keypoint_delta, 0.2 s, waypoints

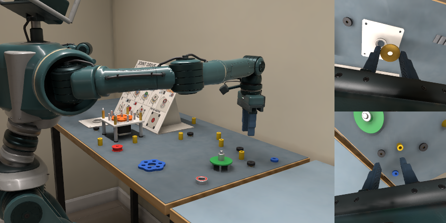R 263 341 1127, -1 100 0, -15 0 99, 42. L -366 327 1617, 0 100 0, -55 0 84, 41. Base. Camera 455, 0 24 97, 100 0 0

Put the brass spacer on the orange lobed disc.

R500500500 L530494470503500496497500504
